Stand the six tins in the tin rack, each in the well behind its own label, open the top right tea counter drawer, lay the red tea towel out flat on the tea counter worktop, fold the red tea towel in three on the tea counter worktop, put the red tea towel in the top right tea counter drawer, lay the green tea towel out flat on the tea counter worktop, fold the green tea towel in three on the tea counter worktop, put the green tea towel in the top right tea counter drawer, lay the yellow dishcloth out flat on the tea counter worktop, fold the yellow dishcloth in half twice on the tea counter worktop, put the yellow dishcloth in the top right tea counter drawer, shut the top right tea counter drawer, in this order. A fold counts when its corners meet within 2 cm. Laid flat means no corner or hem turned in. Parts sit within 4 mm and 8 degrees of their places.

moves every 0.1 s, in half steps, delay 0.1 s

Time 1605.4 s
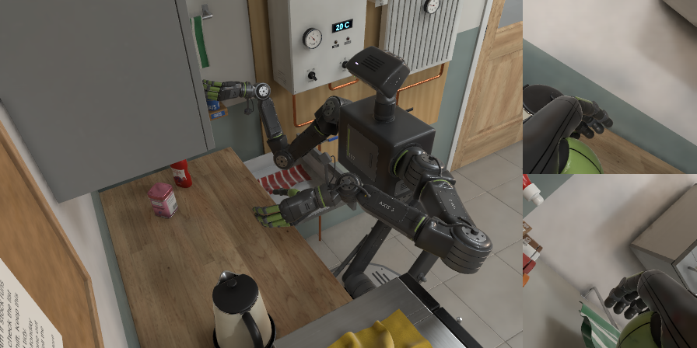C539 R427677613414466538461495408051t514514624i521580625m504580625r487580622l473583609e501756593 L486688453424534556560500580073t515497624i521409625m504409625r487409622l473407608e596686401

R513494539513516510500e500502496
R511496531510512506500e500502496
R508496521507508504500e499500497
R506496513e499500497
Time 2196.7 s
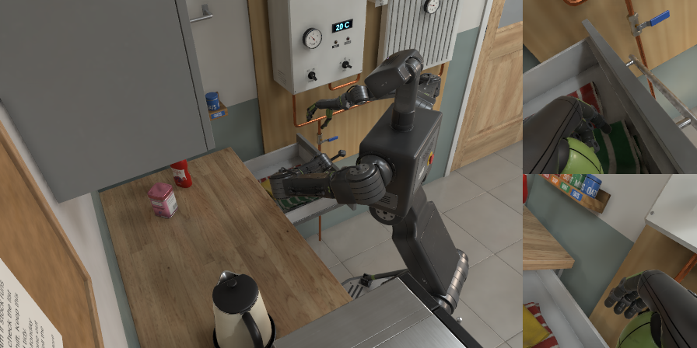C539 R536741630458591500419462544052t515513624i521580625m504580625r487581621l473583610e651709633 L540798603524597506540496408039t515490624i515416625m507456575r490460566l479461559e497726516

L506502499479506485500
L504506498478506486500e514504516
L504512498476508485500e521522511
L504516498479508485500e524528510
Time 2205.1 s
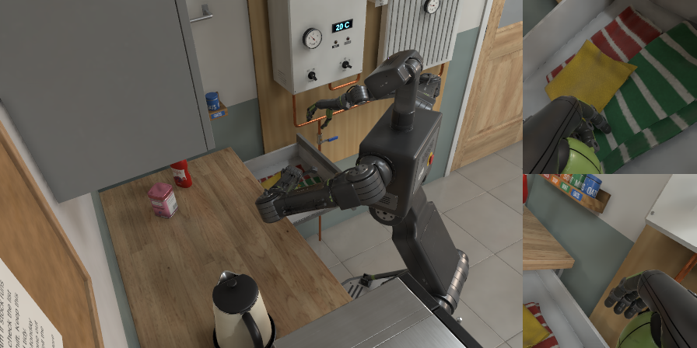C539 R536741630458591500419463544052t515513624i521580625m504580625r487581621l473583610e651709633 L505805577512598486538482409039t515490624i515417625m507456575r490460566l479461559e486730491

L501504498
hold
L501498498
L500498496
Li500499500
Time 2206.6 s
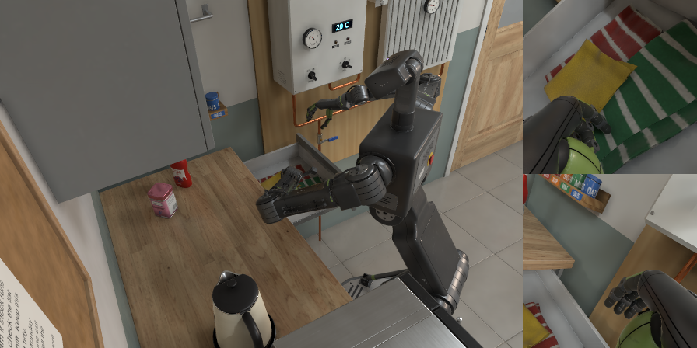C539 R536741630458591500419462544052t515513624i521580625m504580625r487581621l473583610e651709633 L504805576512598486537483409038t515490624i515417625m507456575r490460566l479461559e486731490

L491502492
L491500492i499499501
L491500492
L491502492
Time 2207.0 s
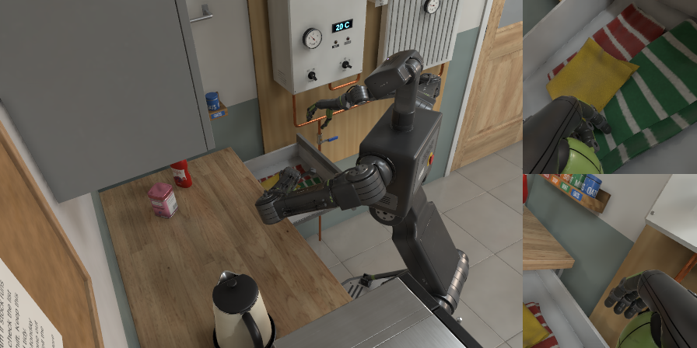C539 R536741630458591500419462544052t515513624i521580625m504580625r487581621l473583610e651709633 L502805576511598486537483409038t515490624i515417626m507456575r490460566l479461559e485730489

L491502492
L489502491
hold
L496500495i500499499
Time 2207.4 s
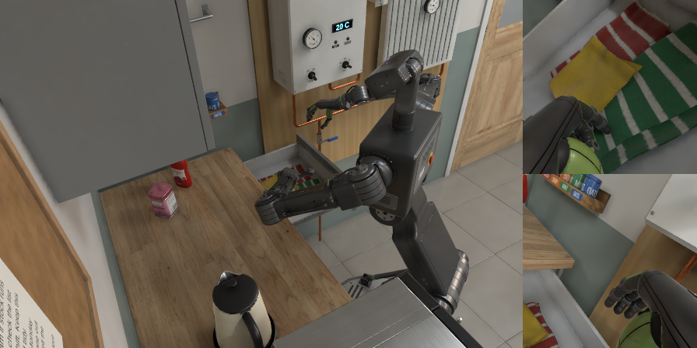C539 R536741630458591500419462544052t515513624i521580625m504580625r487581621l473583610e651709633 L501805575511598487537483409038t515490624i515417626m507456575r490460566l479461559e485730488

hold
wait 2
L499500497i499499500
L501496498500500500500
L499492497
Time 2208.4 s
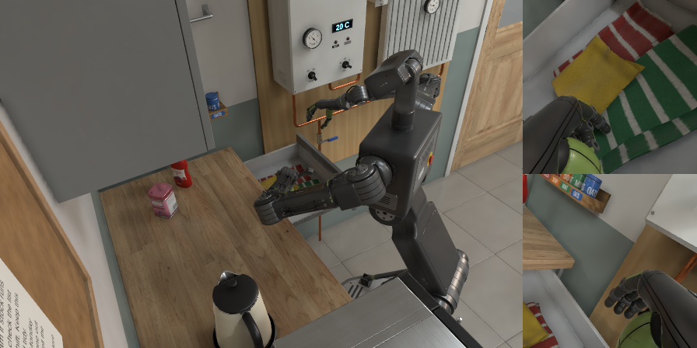C539 R536741630458591500419463544052t515513624i521580625m504580625r487581621l473583610e651709633 L500803575512598486537483409039t515490624i514416625m507456575r490460566l479461559e484729487

L528476512
L543476522
L545482523
L527490514
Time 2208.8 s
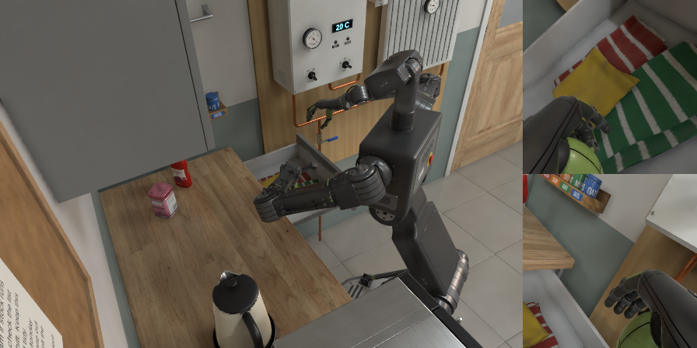C539 R536741630458591500419463544052t515513624i521580625m504580625r487581621l473583610e651709633 L507798578512598486537483409039t515490624i515416625m507456575r490460566l479461559e485729492

hold
hold
hold
hold
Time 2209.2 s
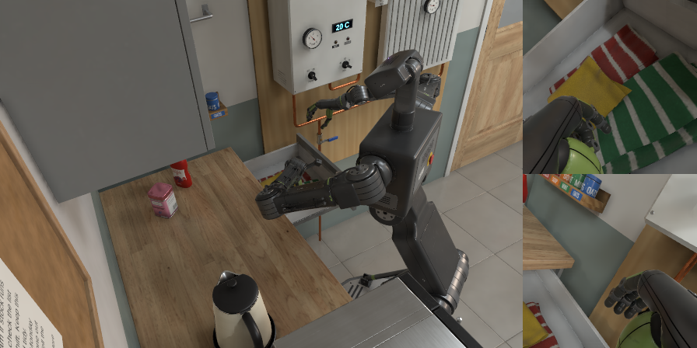C539 R536741630458591500419463544052t515513624i521580625m504580625r487581621l473583610e651709633 L509798580512598486537483409039t515490624i515416625m507456575r490460566l479461559e486729493

L530492512499502497500
L560486528497504493500e515498547
L573484538495504492500
L568488538497502493500
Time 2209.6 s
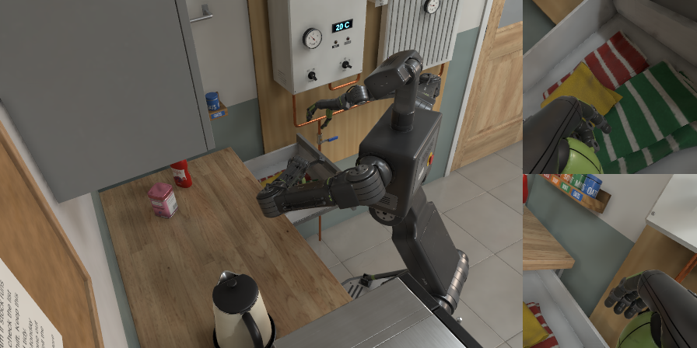C539 R536741630458591500419463544052t515513624i521580625m504580625r487581621l473583610e651709633 L517796584514598484535480408039t515490624i515417625m507456575r490460566l479461559e489729501

L567492537497504493500
L565496536495504492500
L565498536496504491500
L564502537498504492500
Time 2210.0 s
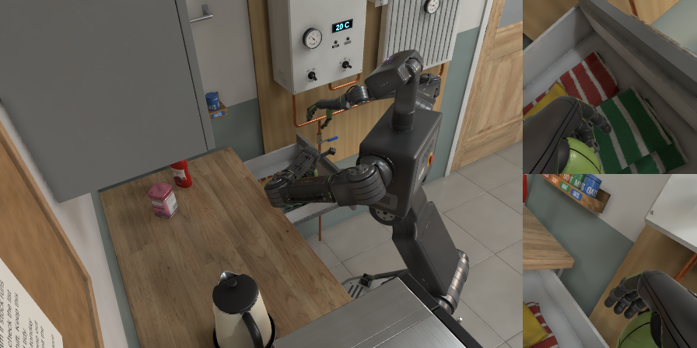C539 R536741630458591500419463544052t515513624i521580625m504580625r487581621l473583610e651709633 L530795591519596481532476408039t515490624i515417625m507456575r490460566l479461559e494730509

L563512539498504492500e551524546
L558520536497504493500e556530539
L535516519498502496500
L511504505
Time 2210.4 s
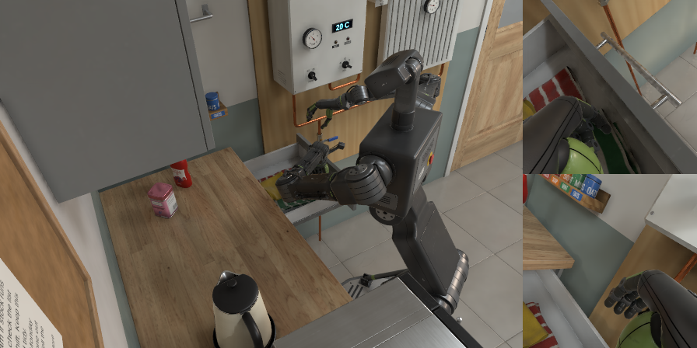C539 R536741630458591500419462544052t515513624i521580625m504580625r487581621l473583610e651709633 L545798600524594477527471408039t515490624i515417625m507456575r490460566l479461559e505736520

L499498497
hold
hold
hold
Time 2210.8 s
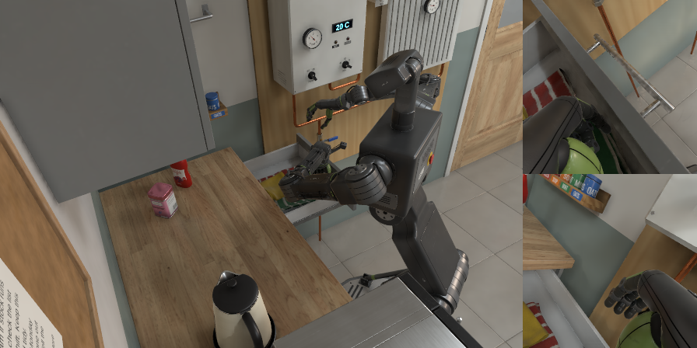C539 R536741630458591500419462544052t515513624i521580625m504580625r487581621l473583610e651709633 L545798600524594477527471408039t515490624i515417625m507456575r490460566l479461559e505736520

L500506500500500496500
L497512501503500492500
L496514500504498490500
L497512501504498490500
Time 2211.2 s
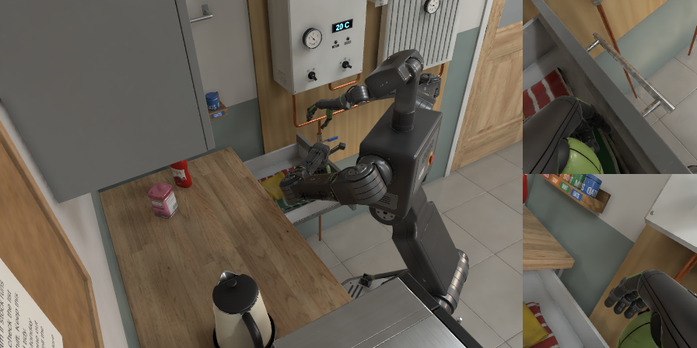C539 R536741630458591500419463544052t515513624i521580625m504580625r487581621l473583610e651709633 L544800601528594478526471408039t515490624i515417625m507456575r490460566l479461559e506737518

L498508499501498494500
hold
hold
hold
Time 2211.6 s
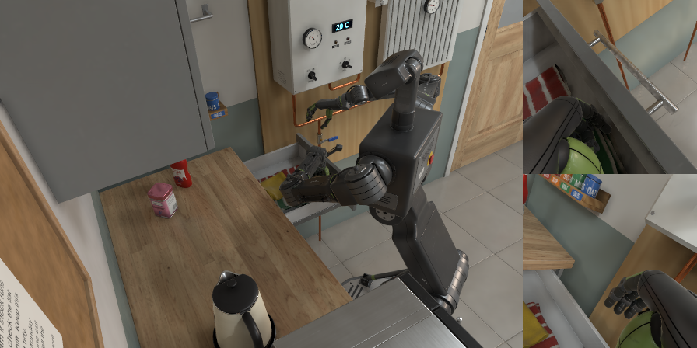C539 R536741630458591500419462544052t515513624i521580625m504580625r487581621l473583610e651709633 L544802601532593479526470408039t515490624i515417625m507456575r490460566l479461559e506738518

L499500497
L499502497
L499504497
L499504497
L499504497
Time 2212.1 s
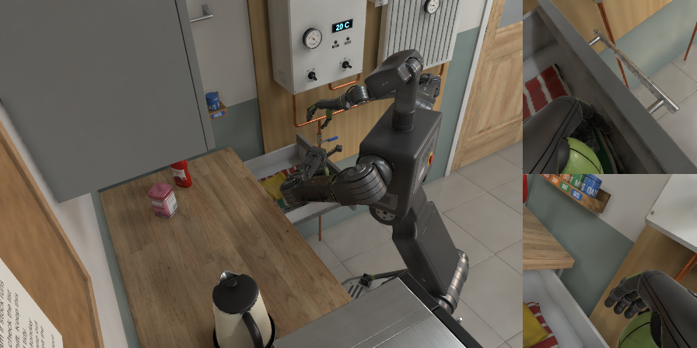C539 R536741630458591500419463544052t515513624i521580625m504580625r487581621l473583610e651709633 L544803601532593479526471408039t515490624i515417625m507456575r490460566l479461559e506739518

L499504497
L502502497
L502502497
L501502498
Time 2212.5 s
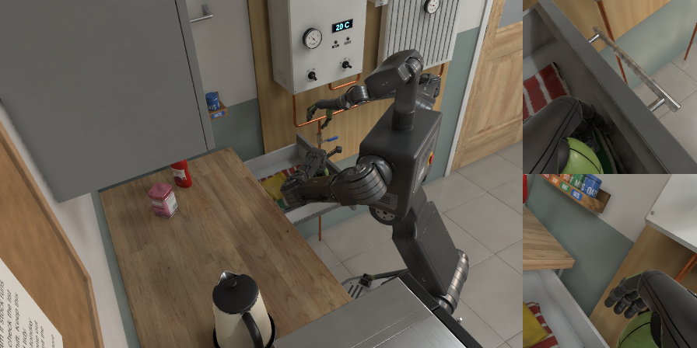C539 R536741630458591500419463544052t515513624i521580625m504580625r487581621l473583610e651709633 L544804601532593479526471408039t515490624i515417625m507456575r490460566l479461559e507739517

L499502497
L499502497
L500504496
L501498498
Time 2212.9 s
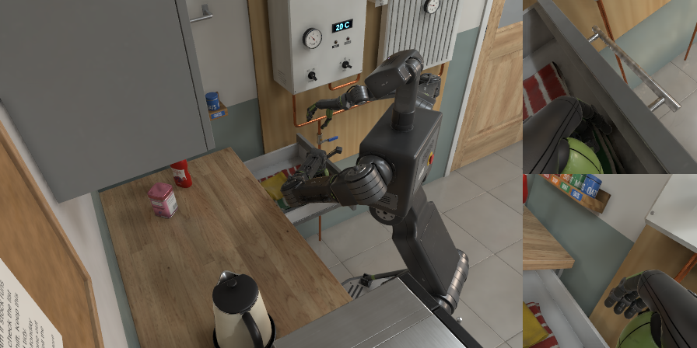C539 R536741630458591500419462544052t515513624i521580625m504580625r487581621l473583610e651709633 L544805601531593480526471408038t515490624i515418625m507456575r490460566l479461559e507740517

hold
L500498496i499498500
L500498496
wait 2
Li500499501
L501500498
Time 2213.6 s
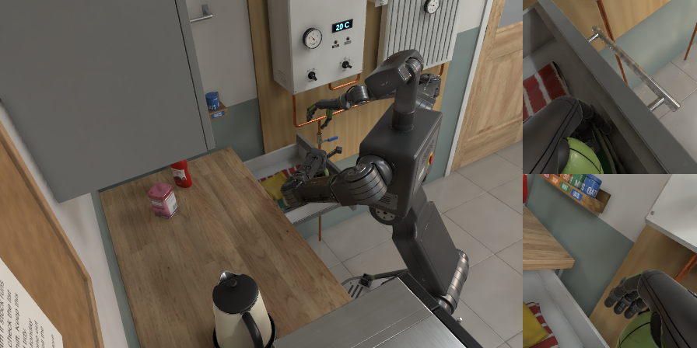C539 R536741630458591500419462544052t515513624i521580625m504580625r487581621l473583610e651709633 L544805601531593480526471408038t515490624i515417626m507456575r490460566l479461559e507740517

L501502498
L500502500
L497502501
L496502502
L497500505i499496499
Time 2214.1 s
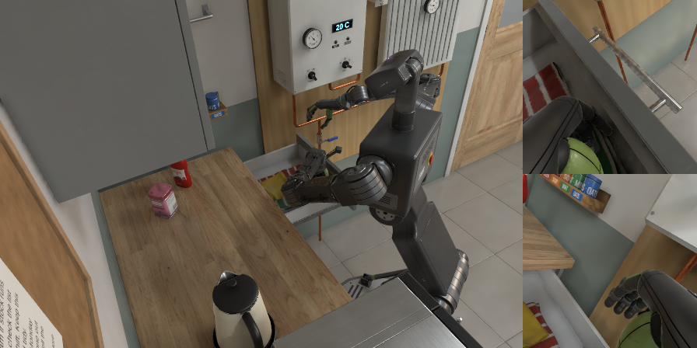C539 R536741630458591500419462544052t515513624i521580625m504580625r487581621l473583610e651709633 L544805602532593480526471408037t515490624i515419626m507456575r490460566l479461559e507740518

L496500507i499495499
L496500507i499494499
L497500505
L495500504
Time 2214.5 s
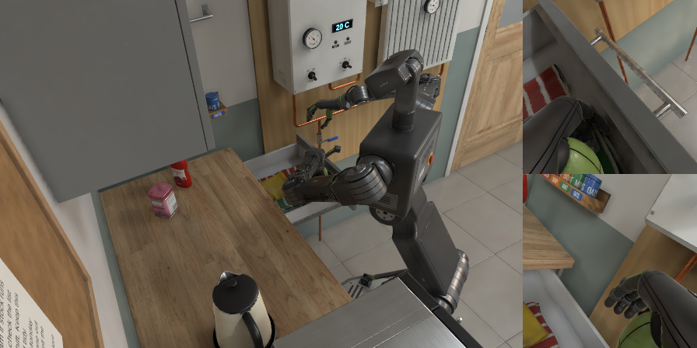C539 R536741630458591500419463544052t515513624i521580625m504580625r487581621l473583610e651709633 L543805604532593480526471408038t515490624i515417625m507456575r490460566l479461559e508739519

L494500506i500495500
L494500506
L496500507
L496500507
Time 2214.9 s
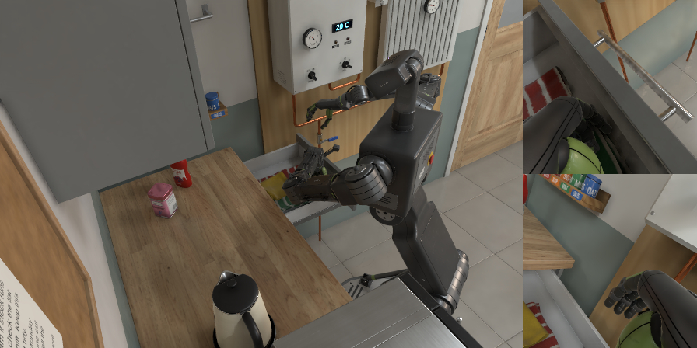C539 R536741630458591500419462544052t515513624i521580625m504580625r487581621l473583610e651709633 L542805605532593480526471408038t515490624i515417625m507456575r490460566l479461559e509739520

L497500505
L495500504
L496500502i499496501
Li499496501
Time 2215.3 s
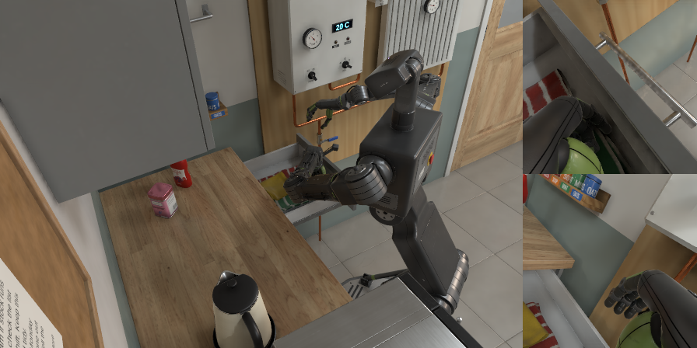C539 R536741630458591500419462544052t515513624i521580625m504580625r487581621l473583610e651709633 L541805607532593480526471408039t515490624i515416625m507456575r490460566l479461559e510738521

hold
L499502497
hold
L499502497502500501500
L500504496503502502500
L499504494505504503500
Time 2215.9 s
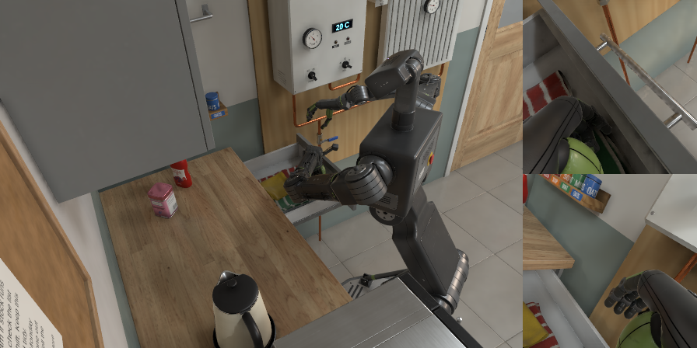C539 R536741630458591500419462544052t515513624i521580625m504580625r487581621l473583610e651709633 L541805607531593481526472407039t515490624i515417626m507456575r490460566l479461559e509739521

L500504493507506504500i500496499
L500504493510506504500
L499504494510506504500
L499502494510506504500
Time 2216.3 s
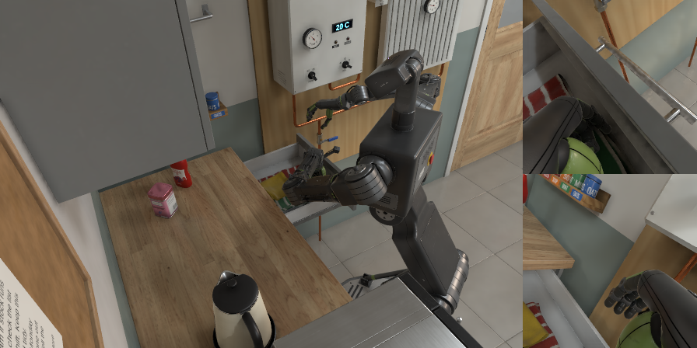C539 R536741630458591500419463544052t515513624i521580625m504580625r487581621l473583610e651709633 L541805606528595486523479405039t515490624i515415625m507456575r490460566l479461559e508740518

L501502494511506505500i499498500
L501504494511506505500
L500504493511508505500
L499502494510508504500i499500500
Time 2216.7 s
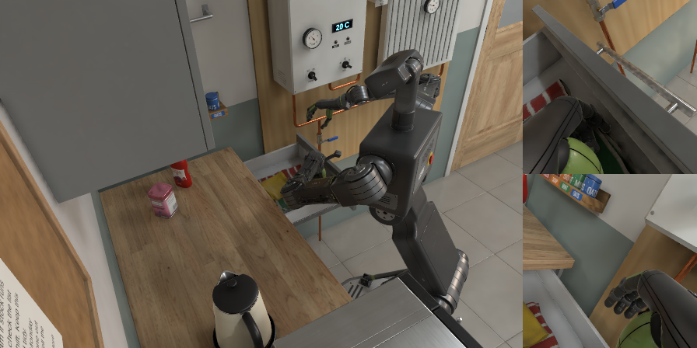C539 R536741630458591500419462544052t515513624i521580625m504580625r487581621l473583610e651709633 L540806606524597492519487403040t515490624i514414625m507456575r490460566l479461559e506741515

L500502496510506504500i500501500
L499504497508504503500
L500502496506504501500i501501500
L500502496504502500500i501501500
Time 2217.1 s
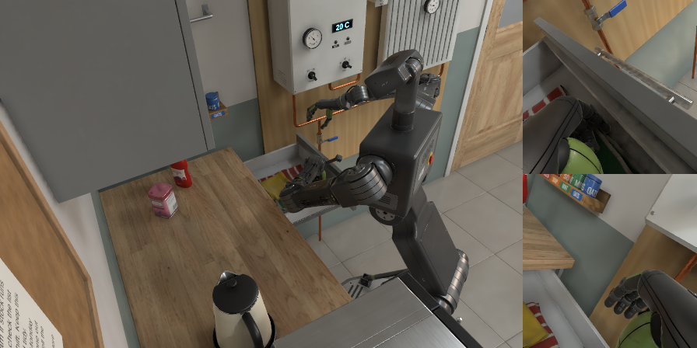C539 R536741630458591500419463544052t515513624i521580625m504580625r487581621l473583610e651709633 L540807606521598498515494401039t515490624i514415625m507456575r490460566l479461559e505743512

hold
Li500502500
hold
L502502497
hold
Li500502501
hold
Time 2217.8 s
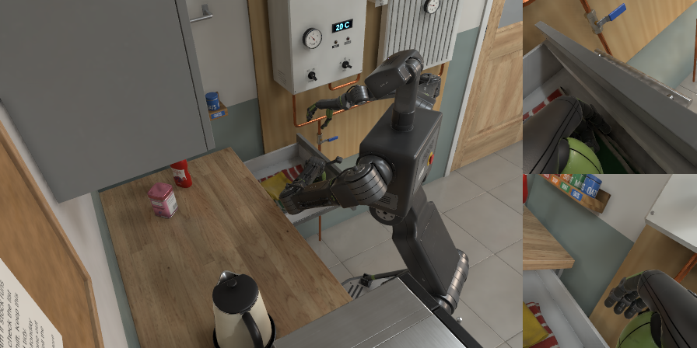C539 R536741630458591500419463544052t515513624i521580625m504580625r487581621l473583610e651709633 L540807606521598500514497401039t515490624i515416626m507456575r490460566l479461559e505743512

hold
L500504496500500500500i501502500
L500504496502500501500
L500506496502500501500
L500506496503500499500
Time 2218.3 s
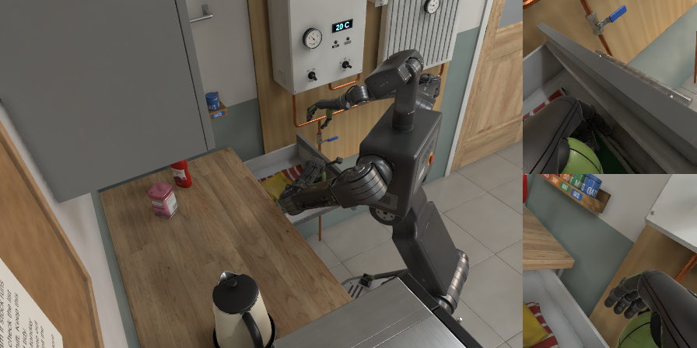C539 R536741630458591500419462544052t515513624i521580625m504580625r487581621l473583610e651709633 L540807606521598501514498401039t515491624i515417626m507456575r490460566l479461559e505744511

hold
L500504496t499499501i500501500
hold
hold
L502504497502500501500t499499500
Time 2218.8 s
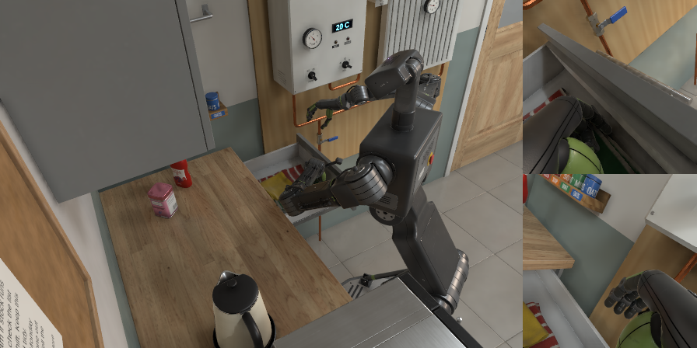C539 R536741630458591500419463544052t515513624i521580625m504580625r487581621l473583610e651709633 L540807606521598502514499401038t515490625i515417626m507456575r490460566l479461559e505744511

Li499500500
L500504496
Li500499500
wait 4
L501502498497500501500
hold
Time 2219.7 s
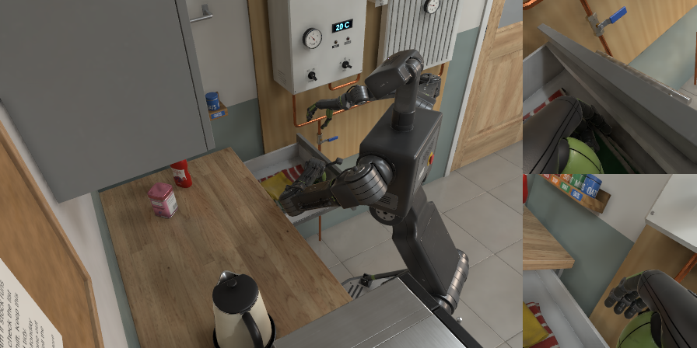C539 R536741630458591500419462544052t515513624i521580625m504580625r487581621l473583610e651709633 L540807606521598502514499401038t515489625i515417626m507456575r490460566l479461559e505744511

Lt499500500
L500504496t500502500i500497500
L500504493t500503500
L501504491t500505500i500494500
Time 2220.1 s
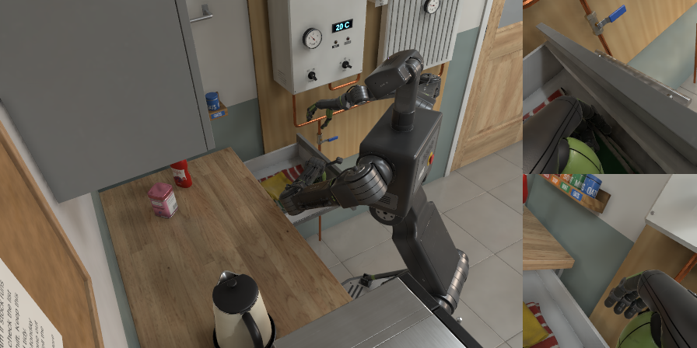C539 R536741630458591500419462544052t515513624i521580625m504580625r487581621l473583610e651709633 L540807606521598501514498401039t515490625i515416625m507456575r490460566l479461559e505744511

L501504491t499505500
L501504491t499507499i499493499
L501504491t499507499
L501504491t499509499i499492499
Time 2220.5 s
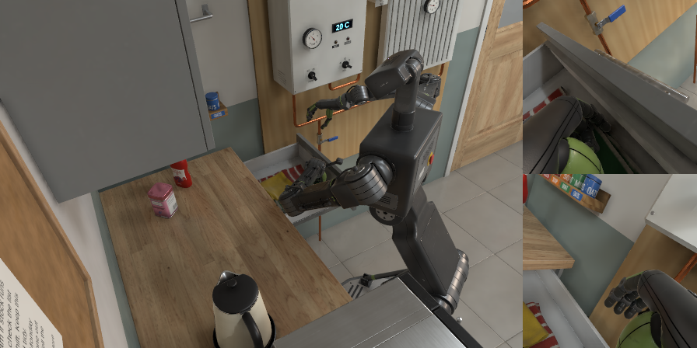C539 R536741630458591500419463544052t515513624i521580625m504580625r487581621l473583610e651709633 L540807605521598501514498401045t515494624i515411625m507456575r490460566l479461559e505744510

L500504493t500508500i500493500
hold
L499504494
Lt500495501i500505501m500500499
